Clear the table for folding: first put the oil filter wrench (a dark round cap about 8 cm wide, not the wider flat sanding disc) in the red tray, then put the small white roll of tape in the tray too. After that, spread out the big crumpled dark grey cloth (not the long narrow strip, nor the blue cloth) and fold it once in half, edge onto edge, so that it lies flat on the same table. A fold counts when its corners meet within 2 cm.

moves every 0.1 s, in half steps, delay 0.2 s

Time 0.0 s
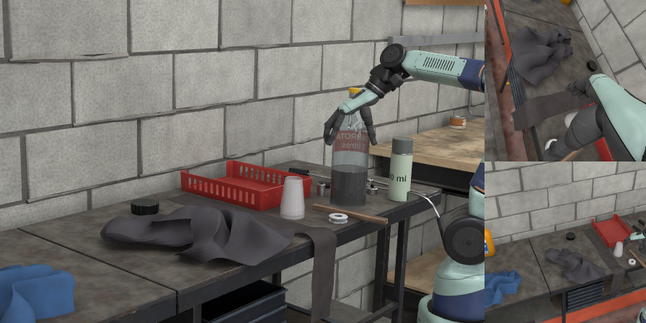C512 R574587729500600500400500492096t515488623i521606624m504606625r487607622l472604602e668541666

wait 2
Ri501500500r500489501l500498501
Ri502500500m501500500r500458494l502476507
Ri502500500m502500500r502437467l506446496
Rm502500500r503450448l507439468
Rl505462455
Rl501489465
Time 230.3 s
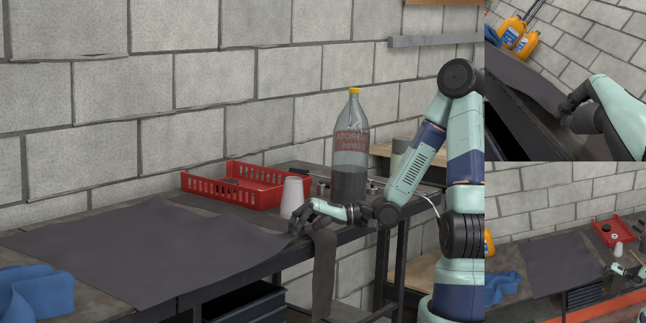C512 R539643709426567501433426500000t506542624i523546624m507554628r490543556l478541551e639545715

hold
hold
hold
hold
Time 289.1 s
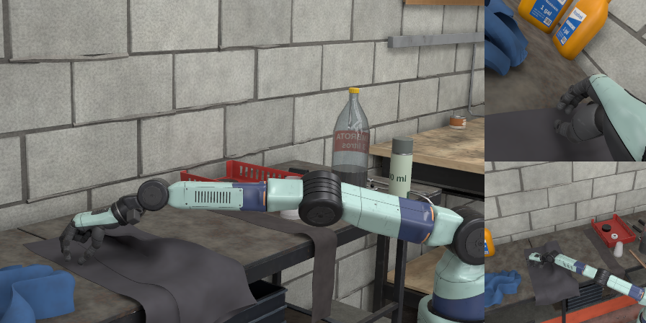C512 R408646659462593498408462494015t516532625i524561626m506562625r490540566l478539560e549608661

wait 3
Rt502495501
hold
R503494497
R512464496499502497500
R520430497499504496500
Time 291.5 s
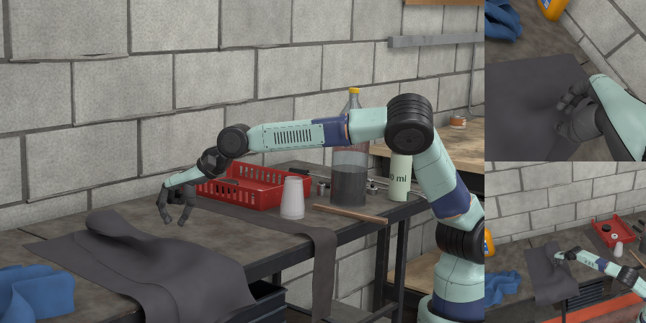C512 R468623664489599500404489524015t515531625i524561626m506562625r490540566l478539560e593558637

R571534508500512487500e538492482
R545544505e517500487
R522554504e501506490
R512562502e490508492
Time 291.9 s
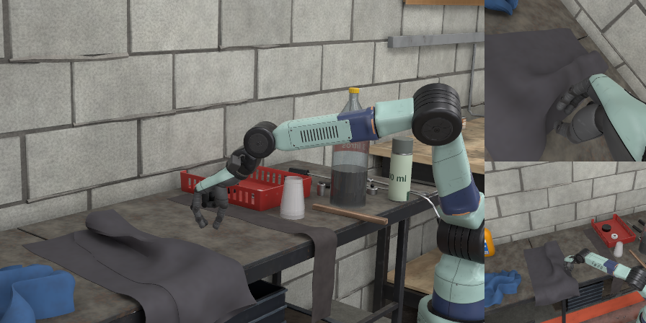C512 R488627666499600500406499535015t515531625i524561626m506562625r490540566l478539560e605553633

R504568501e484512492
R502570501e479514493
R500568500e479514495
R500560500e480512495
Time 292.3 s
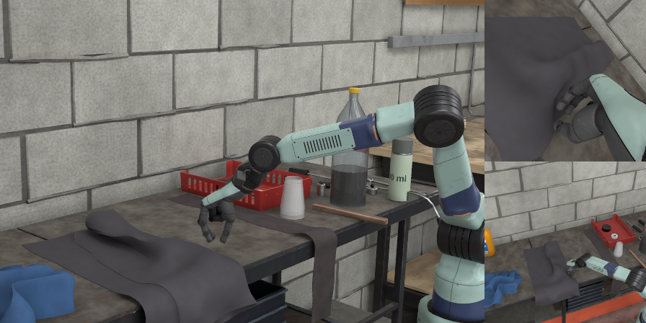C512 R490636667500600500406500535015t515531625i524561626m506562625r490540566l478539560e603555632

R500552500e482510496
R502540501i500502500e486508497
Re492506499
R502516501
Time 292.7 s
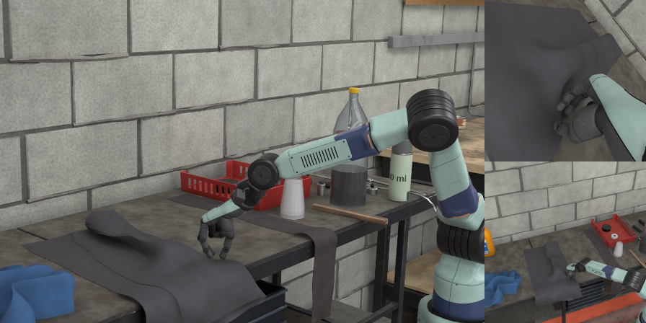C512 R490645667499600500406499535015t515531625i524560625m506562625r490540566l478539560e600557632

Ri500501500
hold
Rt500501500
R501506503
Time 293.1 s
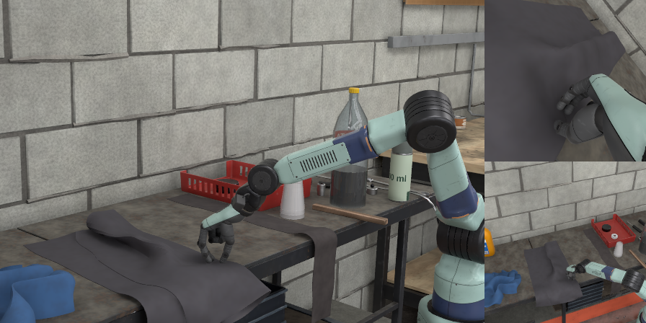C512 R490647667500600500406500535016t515531624i524562625m506562625r490540566l478539560e600557632

R509506518500496500500t499501500
R517506536500494500500m500499501
R525506555500492500500
R529506563500490500500i499500500m500499500
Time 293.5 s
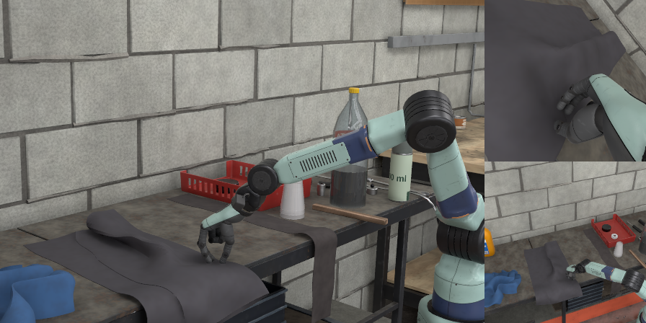C512 R490647667500600500406500535016t516531625i524562625m506562625r490540566l478539560e600557632

R528506565500490500500
R530506566500488500500i500499500
R530506566502490501500
R530506566501490498500
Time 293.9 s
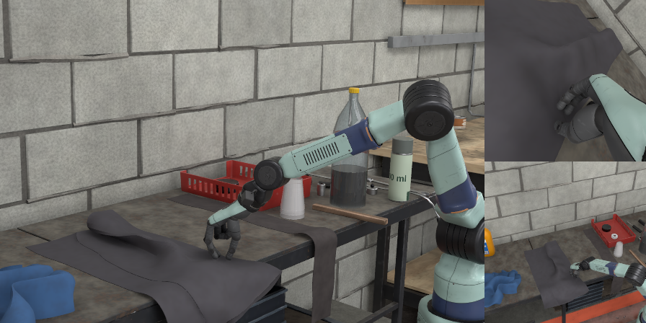C512 R494647676500600499405500530016t515531625i523562625m507562626r490540566l478539560e601551641

R528506565501490498500t499501499
R527508567501490498500
R525508566502488501500t497500500
R521506567500488500500
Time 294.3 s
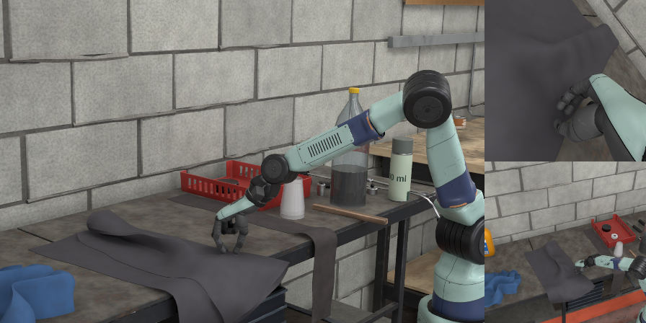C512 R498647686500600500403500525014t517533624i524562625m506562625r490540566l478539560e602547652

R516506567500488500500t498500501e498492554
R512506568500486500500
R508506568500484500500t499499500i500500501
R503506571500484500500
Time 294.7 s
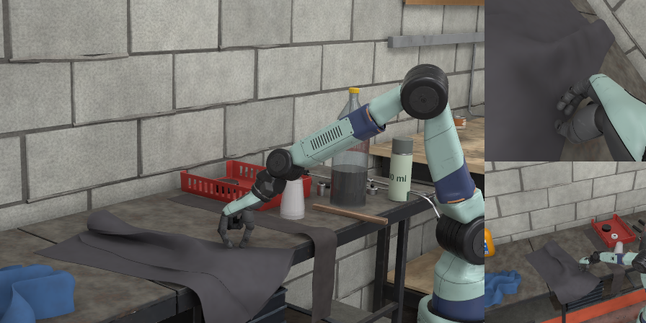C512 R501647696500600500402500518014t515533624i524561625m506561625r490540566l478539560e603545662

R498506571500484500500
R498506571501484498500
R497506569501484498500
R497506563501486498500i500502500
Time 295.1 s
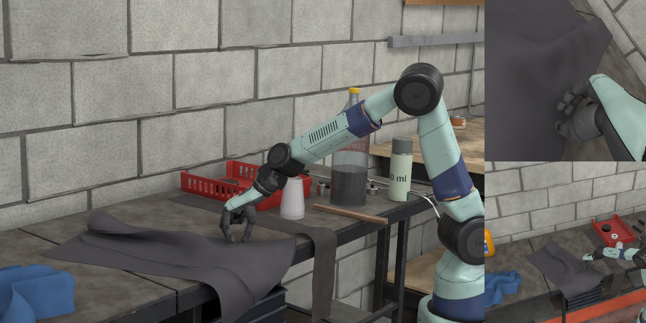C512 R502647707499600499400499510014t514532624i524560625m506561625r490540566l478539560e601545670

R497506545500490500500t501500500i500503500
R499506527
Ri499503501
Rt501500500
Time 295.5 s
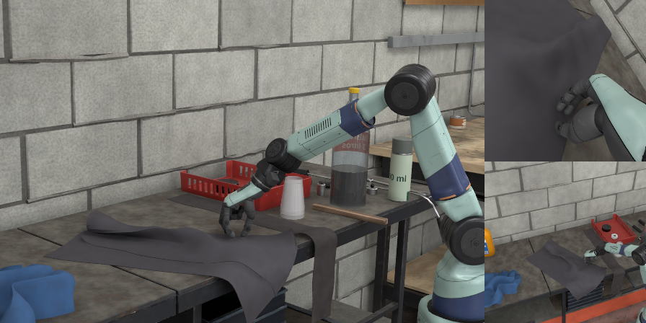C512 R501647716500600499400500502014t514532624i524560625m506562625r490540566l478539560e598546676

Ri500503501
hold
hold
hold
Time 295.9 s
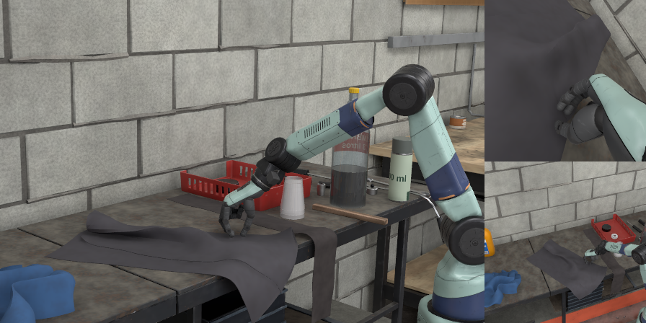C512 R501647717499600499400499501014t514532624i523561625m506561625r490540566l478539560e598546677

Rt502500501
Ri500504501
hold
hold
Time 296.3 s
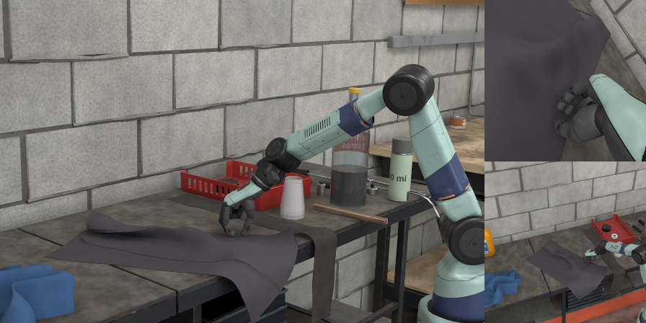C512 R501647718499600499400499501014t515532624i523561625m506561625r490540566l478539560e598546677

Rt501499500
R497508501i501503501
R483508511502496501500
R466508524503490499500t501499500i501503501
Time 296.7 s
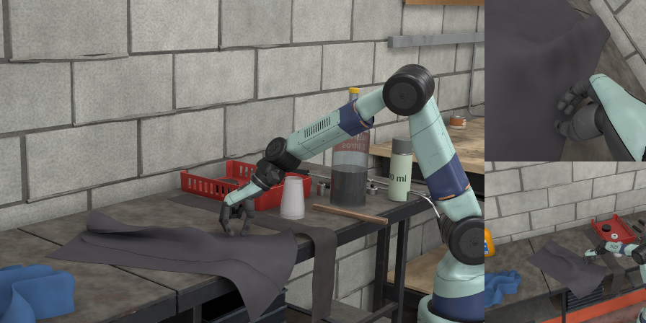C512 R501647718500600499400500501014t515533625i523562625m506561625r490540566l478539560e598546677

R452508534501486498500
R444506539500484500500
R440506538500484500500
R440506538500484500500
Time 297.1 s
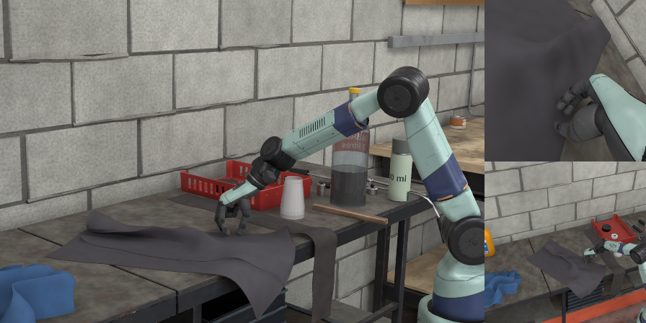C512 R497647720500600500400500497015t516531625i524561625m506561625r490540566l478539560e594548679

R438506537500484500500
R437506535500486500500e443546529
R436506532500486500500t500500499i500505501e444548527
R434506530500486500500
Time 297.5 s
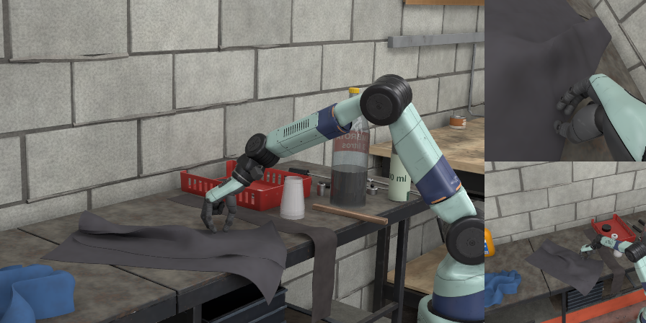C512 R487647727500600500401500487015t515531625i524561625m506561625r490540566l478539560e583556686

R435506528500486500500
R433506527500488500500
R436506526502488501500t500500501
R441506524502488501500
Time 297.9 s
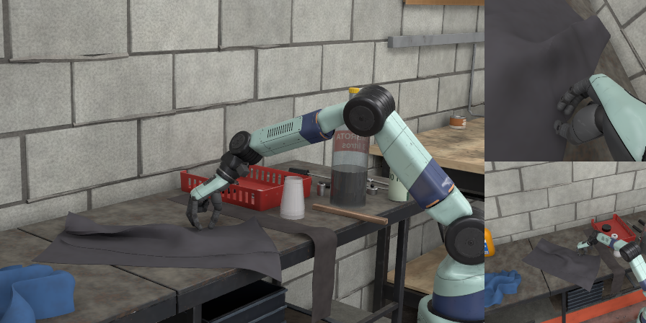C512 R478647731500600500402500480015t515531624i523561625m506561625r490540566l478539560e577561689

R458506517i501506501m500501500
hold
Rt499500500
hold
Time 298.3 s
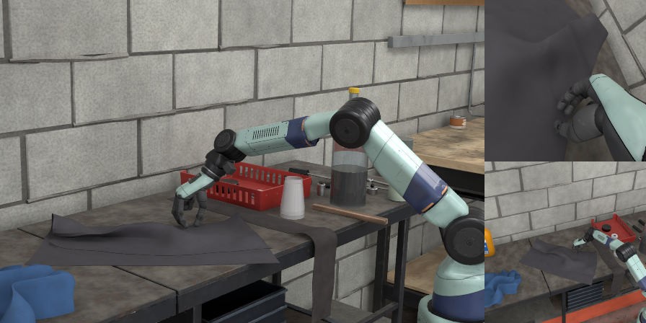C512 R468647735500600500404500474015t516532624i524562625m506562625r490540566l478539560e570570695

hold
R480506503504498501500t499499500i500504502
R461506508506498502500m500499500
R445506512509496505500
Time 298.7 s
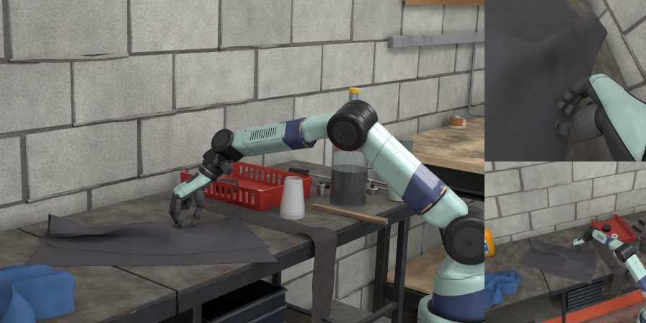C512 R467647735500600500404500473015t515533624i524562625m506562625r490540566l478539560e569571695

R440506513509496505500
R440506515511496506500
R438506512511498504500t501500500
R439506510515500505500
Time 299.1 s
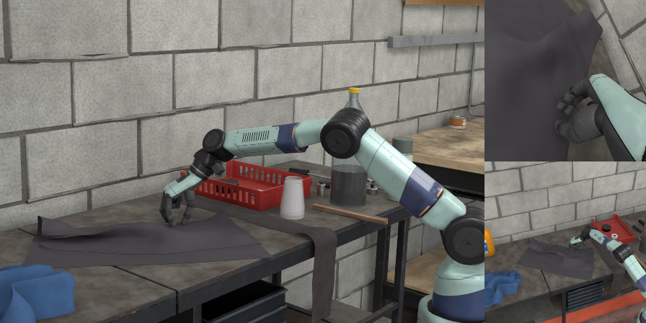C512 R459647737497600504404499471015t514532624i523561626m506562625r490540566l478539560e566576696

R438506508516502508500i501506501
R439506506520502509500
R437506503521504512500
R441506500521504512500i501505501
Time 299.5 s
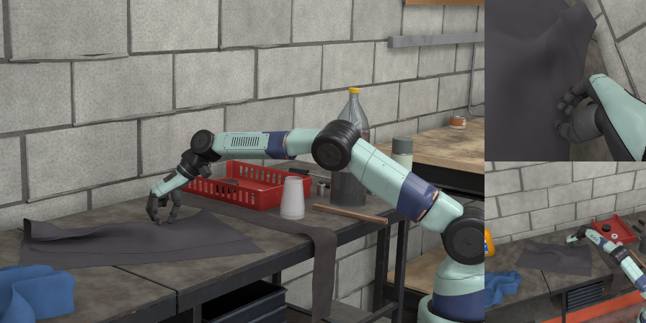C512 R448647740493599513404497471015t515532624i523562625m506561625r490540566l478539560e560585698

R446506498519506511500
R462506499514504507500
Ri501505501
hold
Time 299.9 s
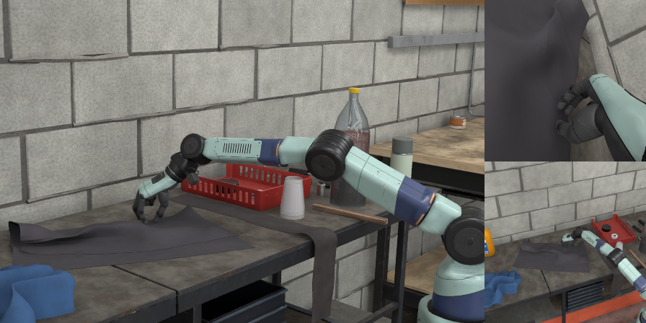C512 R440647740488597522404495473015t515532624i524562625m506561625r490540566l478539560e557590696

hold
hold
R501474498498502499500t501499501
R504442495496504501500
R505410491495504502500
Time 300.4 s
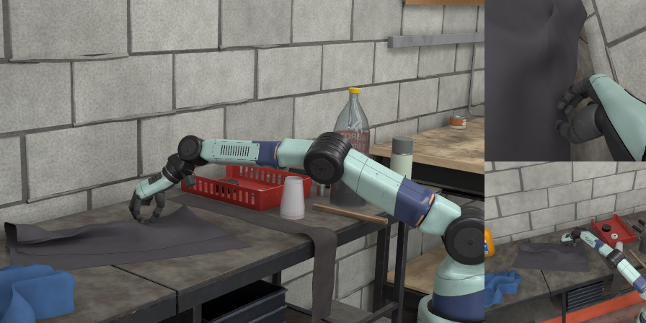C512 R439647740487596525404494473015t515532624i524562625m506561625r490540566l478539560e556591696

R506398483492504504500t500501500i500500501
R501408468490504505500i499496499e510474484
R491424446489506507500e506476470
R479450416488508509500
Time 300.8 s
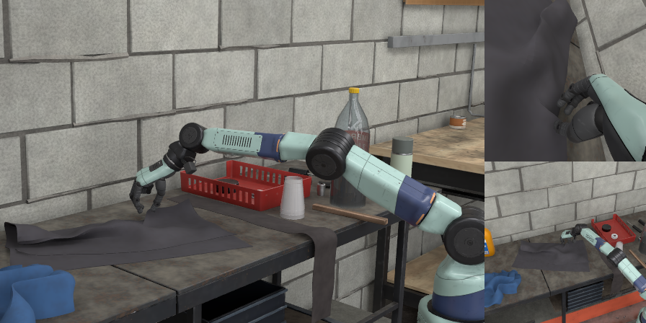C512 R439636739487597522403493475018t515531625i525567627m506561625r490540566l478539560e558588695

R467470391488508509500i500499500
R460484373488508511500
R456494366485508512500
R456496361485508512500
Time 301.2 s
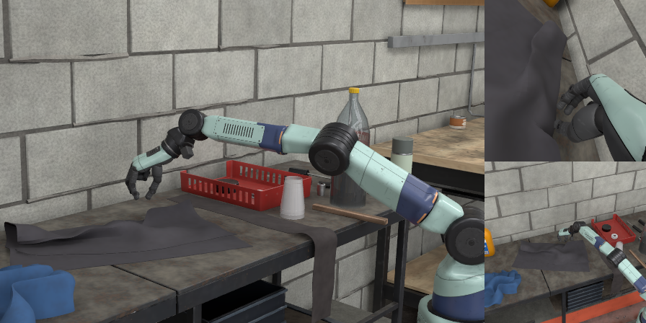C512 R436626725483597516403486480015t515532625i524562625m506561625r490540566l478539560e558584687

R456498361485508512500
R456496361487508512500
R456496361487508512500
R456496361487510512500
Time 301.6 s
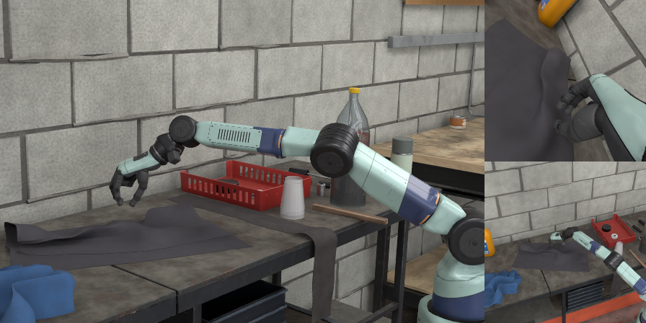C512 R428625703477597509403479486015t515532625i524562626m506561625r490540566l478539560e558584676

R455498363487510512500
R457504370487508512500
R459510382487508512500
R466522410
